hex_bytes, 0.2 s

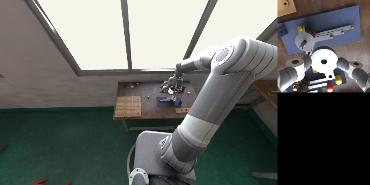R 303 690 524, 1 100 1, -96 0 29, 43, tips 0 -34 175, 30 94 176, 0 33 178, -30 95 176. Base. Camera 1595, 0 81 59, 100 0 0

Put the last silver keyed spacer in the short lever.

8456F88318048158E7D01800800800800800800800800800800800800800800800
